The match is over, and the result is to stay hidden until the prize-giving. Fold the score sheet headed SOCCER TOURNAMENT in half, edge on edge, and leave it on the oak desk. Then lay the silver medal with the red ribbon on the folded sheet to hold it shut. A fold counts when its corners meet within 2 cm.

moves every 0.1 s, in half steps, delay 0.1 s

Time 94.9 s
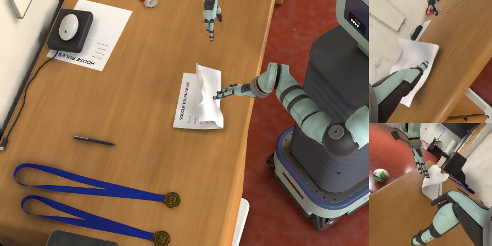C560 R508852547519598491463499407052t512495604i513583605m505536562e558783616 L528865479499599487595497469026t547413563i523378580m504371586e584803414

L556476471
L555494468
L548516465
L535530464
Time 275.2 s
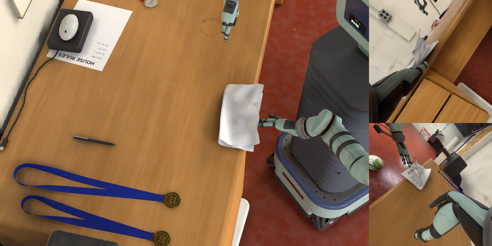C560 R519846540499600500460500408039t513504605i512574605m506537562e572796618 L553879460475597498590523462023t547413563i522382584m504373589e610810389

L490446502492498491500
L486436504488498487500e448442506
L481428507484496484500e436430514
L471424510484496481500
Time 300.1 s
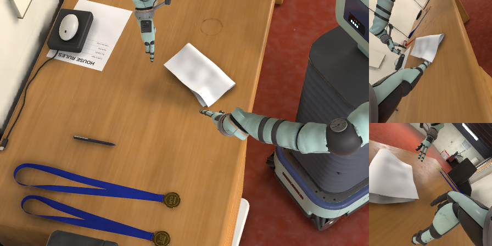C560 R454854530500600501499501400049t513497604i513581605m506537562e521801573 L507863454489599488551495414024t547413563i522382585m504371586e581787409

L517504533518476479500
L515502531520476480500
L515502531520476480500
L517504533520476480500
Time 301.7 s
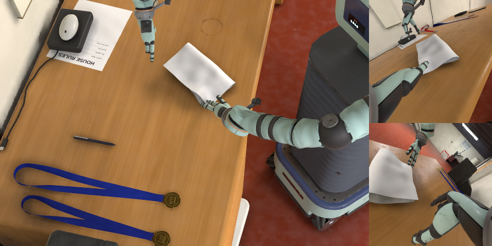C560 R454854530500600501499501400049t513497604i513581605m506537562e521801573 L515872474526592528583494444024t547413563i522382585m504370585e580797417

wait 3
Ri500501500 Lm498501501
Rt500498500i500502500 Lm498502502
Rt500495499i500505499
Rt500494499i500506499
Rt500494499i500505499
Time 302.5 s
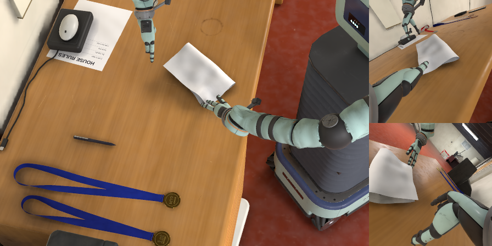C560 R454854530500600501499501400053t513495604i513584605m506537562e521801573 L515872474526592528583494444024t547413563i522382585m504371585e580797417

hold
hold
hold
hold
R500496531499516502500t500506501i500495501
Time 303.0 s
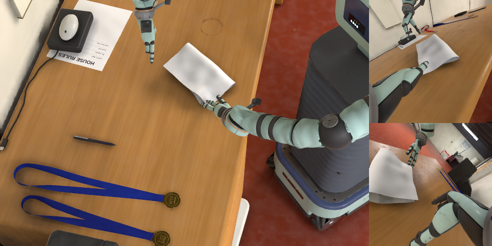C560 R454854530500600501499501400061t513489603i513588604m506537562e521801573 L515872474526593528583494444024t547413563i522382585m504371585e580797417

R498494564499532502500t500509500i500489497
R498492577500536500500t500509499i500489494 Lm498502502
R498492577500536500500t499507496i500498497
R497494576500538500500t500505494i500500495
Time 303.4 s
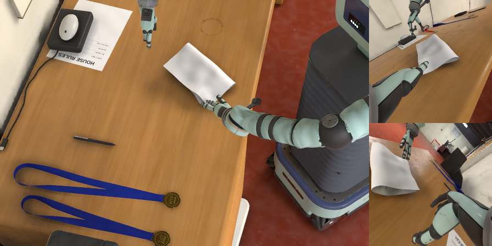C560 R453853546500600500474500403044t513500602i513576601m506537562e527800585 L515872474526593528583494444024t547413563i522382585m503371585e580797417

R498494574500538500500t500504500i500498500 Lm499502503
R499494575502536501500t500499500i500499498
R498494577502536501500t500501499
R497494576499536502500t500505498i500497500m500500499 Lm499502502
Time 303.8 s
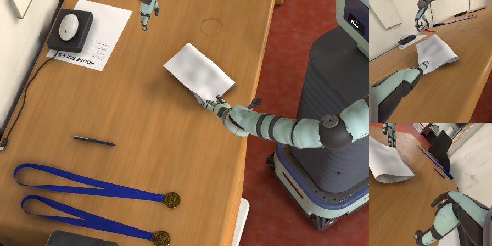C560 R452853560500600500451500413042t513502601i513575600m506537562e532798593 L515872474525593528583494444024t547413563i522382585m504371586e580797417

R497494576499536502500t500501498i500500499m499500500
R497498581500536500500t500501500i500498500 Lm499501501
R497502584500536500500t500503500i500496499m500500499 Lm499502502
R496514586502528501500t500498498i500501499m500500501
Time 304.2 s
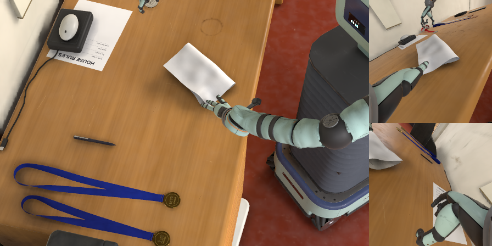C560 R451853578500600499429499430038t513505599i513574599m505537562e537795599 L515872474525593528583494444024t547413563i522382585m503371586e580797417

R496526583502518501500
R499532567502510501500m500500501
R501528548
R501516524
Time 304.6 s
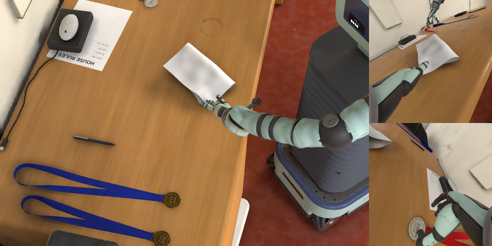C560 R450859595499600499420499440040t513503597i513575598m505537563e537798599 L515872474525593528583494444024t547413563i522382585m503371586e580797417

hold
R504496498
hold
R504498498
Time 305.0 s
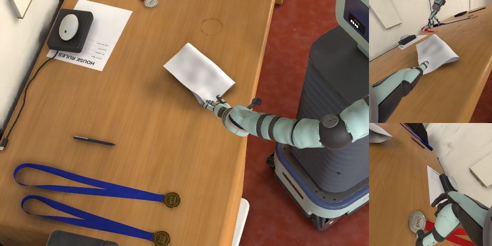C560 R450860597499600500420499439041t513503597i513575598m505537563e536799596 L515872474525593528583494444024t547413563i522382585m504371586e580797417

R503516500
R504532501
R504532501
R504526498
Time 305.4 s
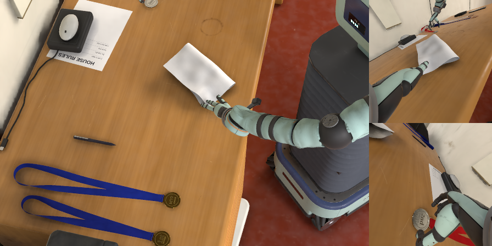C560 R450867597499600500421499439041t513503597i513575598m505537563e534803592 L515872474525593528583494444024t547413563i522382585m504371586e580797417

R504520498
R504516498
R504508498
hold
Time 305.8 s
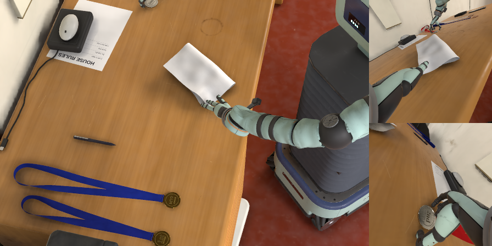C560 R450871597499600500420499439041t513503597i513575598m505537563e531804588 L515872474525593528583494444024t547413563i522382585m504371586e580797417

Rt499500501 Lm500501502
hold
Rt499503498i500497497
R504500498500500500500t500505494i500495494
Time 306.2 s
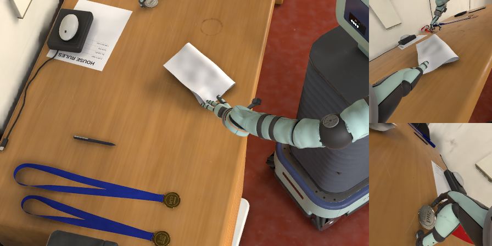C560 R450871597499600500420500439040t513503597i513574597m505537563e531804588 L516872474525593528583494444024t547413563i522382585m504371586e580797417

R503502497i500495494 Lm499505505
R504500498t500504496i500496496
R504500498t500506498i500496499 Li500501500m499504503
R504500498i500498500 Li500498497m499501500
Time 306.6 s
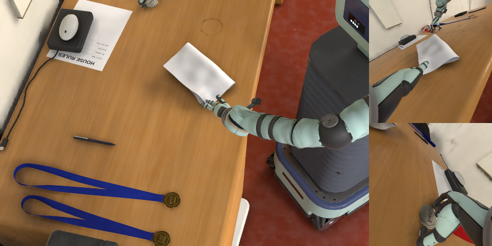C560 R449872597499600500420500439030t513510591i513568591m505537563e530804586 L515872474525593528583494444023t547413563i522383585m504372587e580797417

R505498497i500501500
R507498498t500503499i500497499
Rt501504500i501495499m500500498 Lm498500501
Rt500503500i501494499m500500497
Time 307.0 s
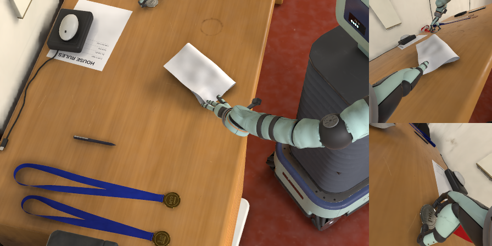C560 R450873597499600500420499439028t513512590i513569591m505537562e529804586 L516872474526593528583494444023t547413563i522382585m504372585e580797417

hold
Rm500500498
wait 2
R505498497
Lm499502502
R504492498
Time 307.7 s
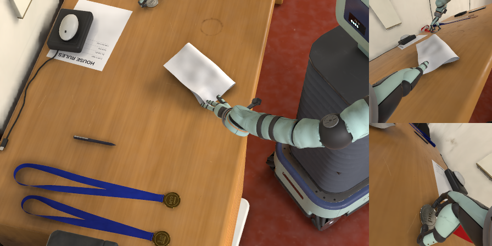C560 R449872597499600500420499440028t513512591i513568591m505537559e529804586 L516872474526593528583494444024t547413563i522382585m503371585e580797417

R505484497
R507474495
R509464495t500506499i500495499m500500499
R509454492
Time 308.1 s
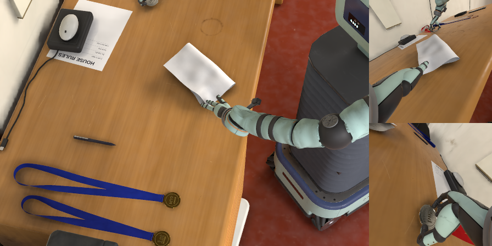C560 R450869597500600500420500439028t513511591i513567591m505537559e532804590 L515872474525593528583494444024t547413563i522382585m504371586e580797417

R509444489t501507499i501493499m500500498e519472537
R508436481e518462538
R511426468t500508498i501492498m500500498
R511424449498502499500t500509498i501491498
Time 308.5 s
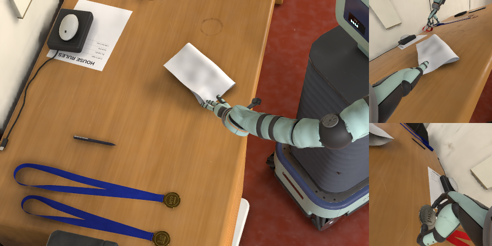C560 R451858593499600501420500439028t513512591i513567591m505537557e538798599 L515872474526592528583494444024t547413563i522382585m503371585e580797417

R512428429 Lm499502502
R512438414t500510497i501489497m500501498
R510450407498502499500
R509456403t500511497i502487496 Lm499502502
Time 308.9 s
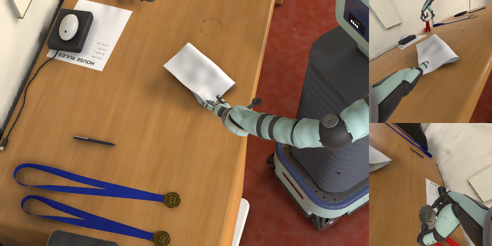C560 R453844577500600501420501440028t514512591i513568592m505537555e541786606 L515872474526592528583494444024t547413563i522382585m503371585e580797417

R510456401497502500500
R513458401499504502500
R518462400500504500500t500511497m500500499
R529470404498504499500
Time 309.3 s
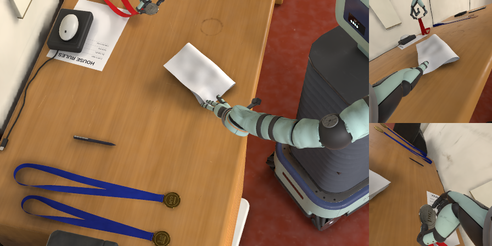C560 R456835553500600501418501443028t514513591i513568592m505538554e536778603 L515872474526593528583494444024t547413563i522382585m504371585e580797417

R540480406
R552488408499504502500
R558496413499506502500
R560502420498504499500 Lm499502503
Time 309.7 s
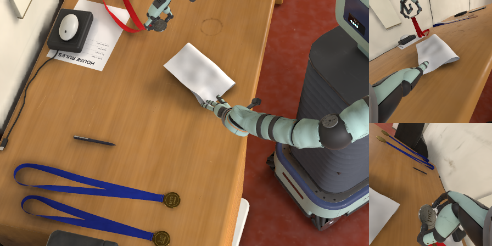C560 R464833535500600501416500446028t514513591i513568592m505538553e534777601 L515872474526593528583494444024t547413563i522382585m504371585e580797417

R558504428498504499500
R541500448
R519498477 Lm499502502
R507498495 Lm499501501
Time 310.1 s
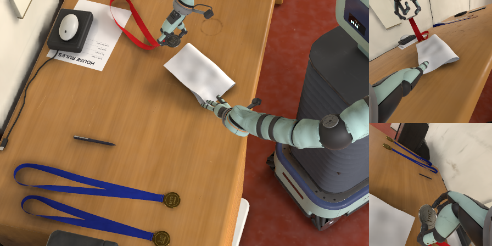C560 R474834521500600500415500448028t514513591i513568592m505538553e531781597 L515872474525593528583494444024t547413563i522382585m504371586e580797417

hold
Lm499502502
R512508489
R530528468
R544544451
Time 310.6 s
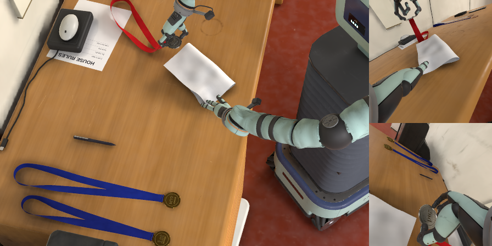C560 R475835520500600500415500448028t514513591i513568592m505538553e531783597 L515872474525593528583494444024t547413563i522382585m504371586e580797417

R552554444
R555556441
R553558440
R545558449
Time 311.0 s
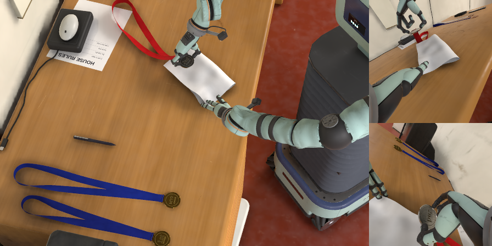C560 R485847509500600500415500448028t514513591i513568592m505538553e529796591 L515872474525593528583494444024t547413563i522382585m504371586e580797417

R534554466
R524548478
R516540484
R511532491
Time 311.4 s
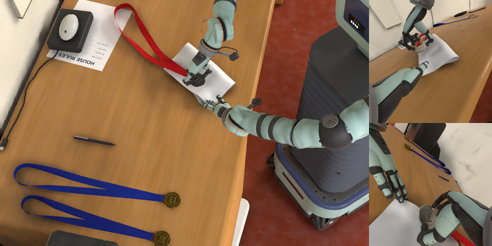C560 R492861500500600500415500448028t514513591i513568592m505538553e531810584 L515872474526593528583494444024t547413563i522382585m504371585e580797417

R504524498
R502518501
R499514504
R498510506
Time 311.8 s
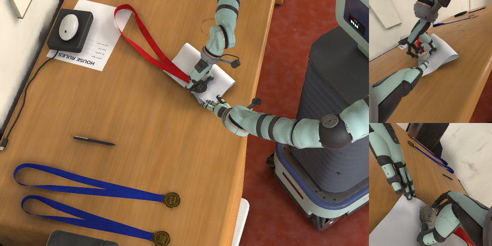C560 R493867499500600500415500448028t514513591i513568592m505538553e532812583 L515872474526593528583494444024t547413563i522382585m504371585e580797417

R496510505
R497508503
R497506503
R499504504
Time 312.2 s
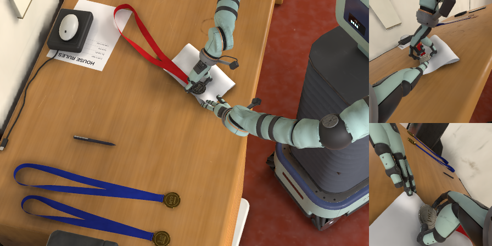C560 R491870500500600500415500448028t514513591i513568592m505538553e533813583 L515872474526593528583494444024t547413563i522382585m504371585e580797417

R500504503
hold
hold
hold
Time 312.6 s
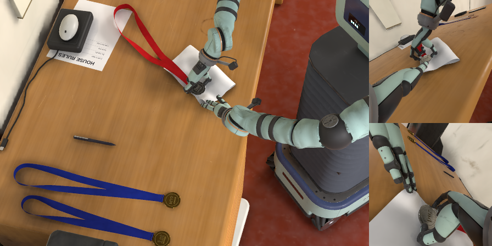C560 R491871501500600500415500448028t514513591i513568592m505538553e533813583 L515872474526593528583494444024t547413563i522382585m504371585e580797417

L503486500
L503474497m499503503
L500464487m500501500
L498462477499502502500m501498498
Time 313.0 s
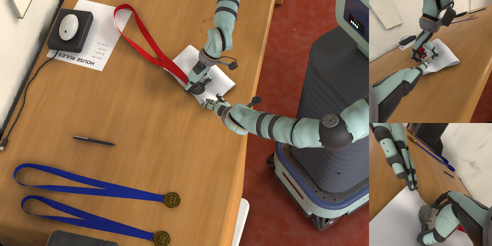C560 R491871501500600500415500448028t514513591i513568592m505538553e533813583 L515869474526593528583494444022t547413563i522382585m503374588e580795416

L490470465493508505500
L482480453488516511500e498492499
L476490451484520516500
L472496450483522517500
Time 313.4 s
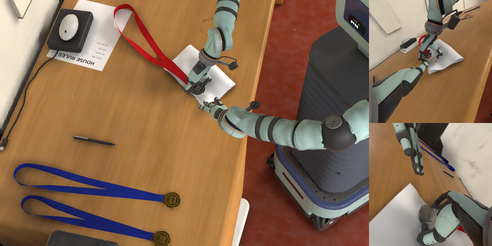C560 R491871501500600500415500448028t514513591i513568592m505538553e533813583 L511864465522596520578495438024t547413563i522382585m504371585e580791413

L472500450482524519500
L473502448482524519500
L474502450482524519500
L473500451480524520500
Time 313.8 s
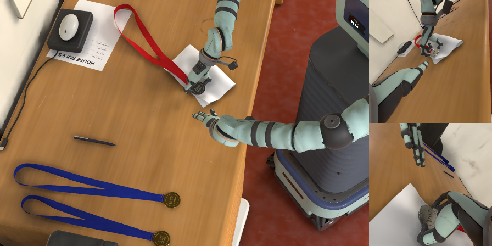C560 R491871501500600500415500448028t514513591i513568592m505538553e533813583 L504865453511599504566496425024t547413563i522382585m504371586e579793416

L472500450480524520500
L475500453482522519500
L486500473488512511500
L499496492
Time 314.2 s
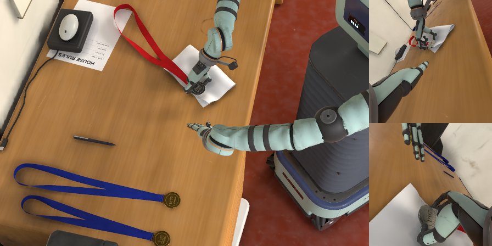C560 R491871501500600500415500448028t514513591i513568592m505538553e533813583 L497866443497599490553494415024t547413563i522382585m504371586e578796422

hold
hold
L514506533
L526516566500498500500e505498488
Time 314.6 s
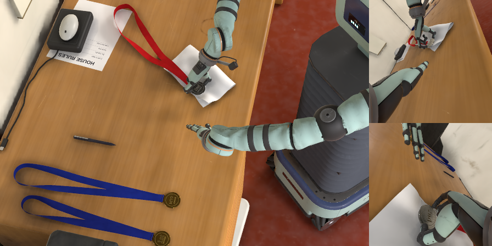C560 R491871501500600500415500448028t514513591i513568592m505538553e533813583 L497866443496599489553493416024t547413563i522382585m504371586e577796423

L527516570500496500500e501494493
L524514562e499498504
L518512549500504500500e497508516
L513508540500514500500e498514527
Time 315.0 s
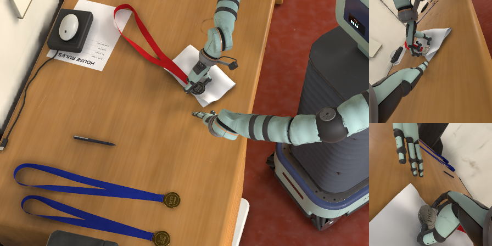C560 R491871501500600500415500448028t514513591i513568592m505538553e533813583 L502870458496599489554493416024t547413563i522382585m504371586e578795421

L510504532502522501500e498520537
L508504525502524501500e498520540
L510502519500518500500
L513500516500508500500
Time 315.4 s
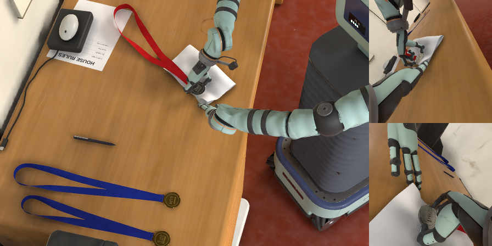C560 R491871501500600500415500448028t514513591i513568592m505538553e533813583 L503872464495599490541493409024t547413563i522382585m504371586e577798427

L511502509
L509504505
hold
Li501500500
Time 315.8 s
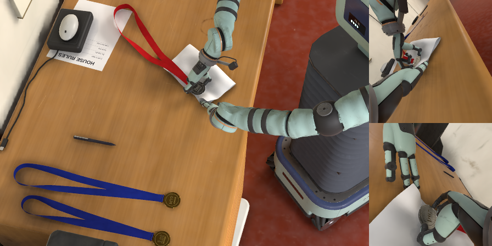C560 R491871501500600500415500448028t514513591i513568592m505538553e533813583 L505873466494599490539493408024t547413563i522381584m503371585e577799428

Li501500499
Li501499498
Lm500501501
Li502496493
R503500500496502507500 Li501499496
R504502501493502512500 Li502496492
R504502501495500509500 Li500499498
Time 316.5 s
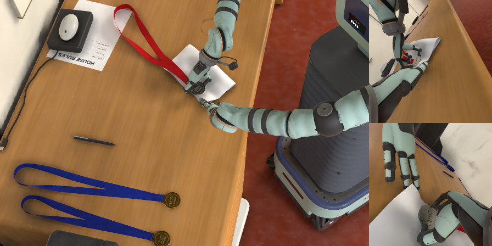C560 R491872501498600499415498448028t514513591i513568592m505538553e534814584 L505873466494599491539494408025t547413563i523380582m503371585e578799428

R503504500 Li500499500m501502502
R500504503 Li499500502
R499502504 Li499501502
R498502506
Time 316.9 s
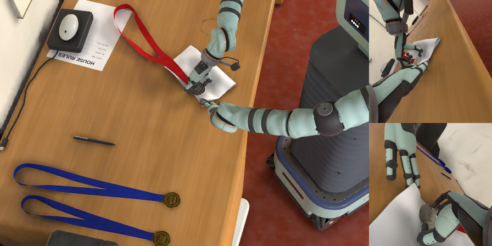C560 R491872501494600497415493448028t514513591i513568592m505538553e536815585 L505873466494599490539493408026t547413563i523378580m503371585e577799428

R496502507 L503498500i500501501
R496502507 Lm501502503
R496502507
hold
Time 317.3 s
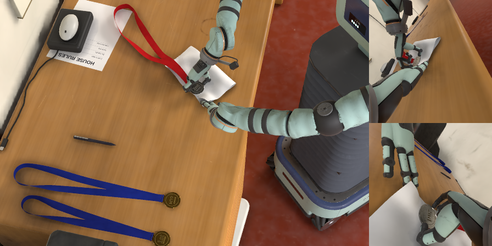C560 R490872502494600497415493448028t514513591i513568592m505538553e535814585 L505873466494599490539493408025t547413563i522380582m504371585e577799428

hold
hold
Lm501503503
hold
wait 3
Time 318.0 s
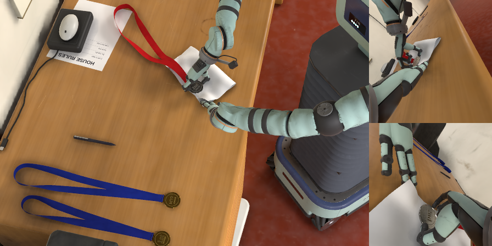C560 R489872503494600497415494448028t514513590i513568592m505538553e535814586 L505873466494599491539494408025t547413563i522380581m504371586e578799428

hold
hold
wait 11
L502494494497500500500
L499490489496498505500
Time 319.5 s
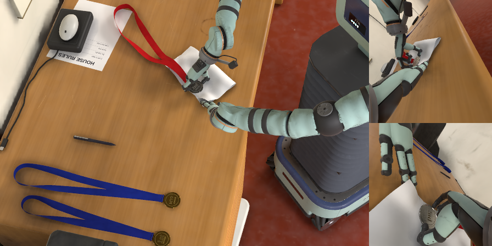C560 R489872503494600497415493448028t513513590i513569592m505538553e535814586 L505873466494599491539494408025t547413563i522380581m504371585e578799428

L500490482494492510500
L503488474493488515500m500501501
L510480472493486515500m499498498
L519470474494484510500
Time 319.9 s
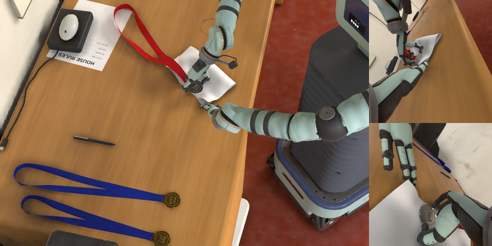C560 R489872503494600497415493448027t513513590i513568592m505538553e535814586 L504872463488598486544493411024t547413563i522380581m505373588e578795421

L534458484498482506500
L547452497499480502500
L560462519500482497500e488400508
L566476537501486496500e501454496
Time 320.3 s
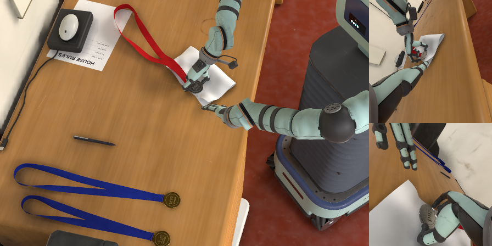C560 R489872503494600497415493448027t513513590i513568592m505538553e536814586 L510864459484597481557493418025t547413563i522380581m504371586e577776414

L545486530501492498500e507496485
Le502500494
hold
L503498500
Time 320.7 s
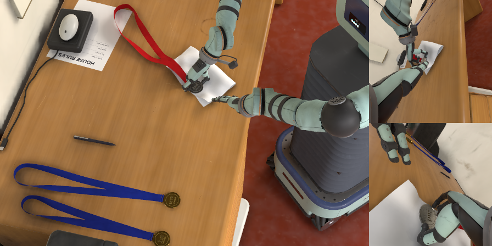C560 R489872503494600497415493448027t513513590i513569592m505538553e535814585 L519861464486597481562493422025t547413563i522380581m504371586e577770412

L504498501
L496504505504510493500e486486532
L478504505505518488500e483498538
L465502510508520491500e498550509
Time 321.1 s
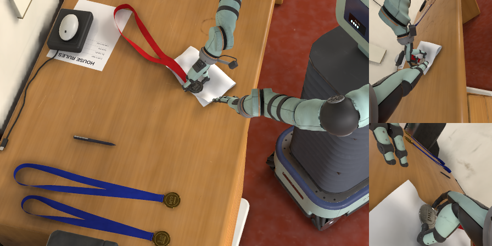C560 R489872503494600497415493448027t513513590i513569592m505538553e535814586 L518862464489598483557492419025t547413563i523380581m504371586e575769417

L472510515510524488500e509598492
L479516509509522489500
L490522502
L496522502
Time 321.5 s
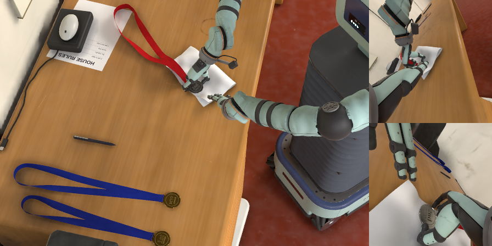C560 R489872503494600497415494448027t513513590i513569592m505538553e535814586 L512864467495599489544492411025t547413563i523380581m504371586e577784416

L497516500
L497514497500500500500
L497512497
L497510497
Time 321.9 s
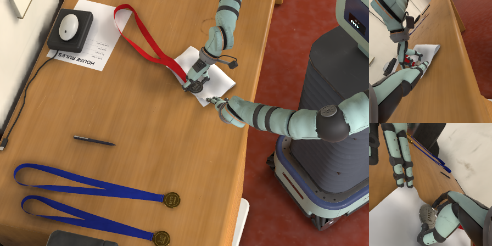C560 R489872503494600497415493448027t513513590i513569592m505538553e535814586 L510870467496599490543493410025t547413563i523380581m504371586e577790419

L497508497
L497508497
L498510499
L501510498
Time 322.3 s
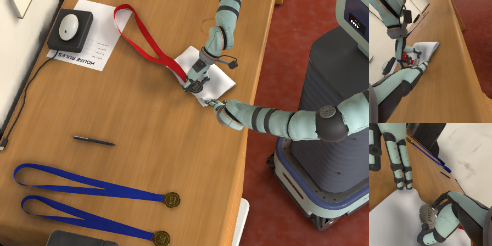C560 R489872503494600497415493448027t513513590i513569592m505538553e535814586 L509872467495599490543493410025t547413563i523380581m504371585e577793420

hold
hold
Lm500503503
L502500501
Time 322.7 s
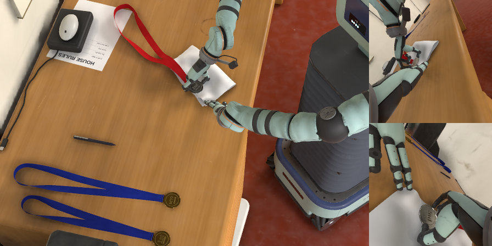C560 R490872503494600497415493448027t513513590i513569592m505538553e535814586 L509873466495599491544494410026t547413563i523379581m503370584e578794421

R503496500 Lm500504504
R503488500
R503478500 Lm501503504
R504466498500500500500
R507458495503500497500
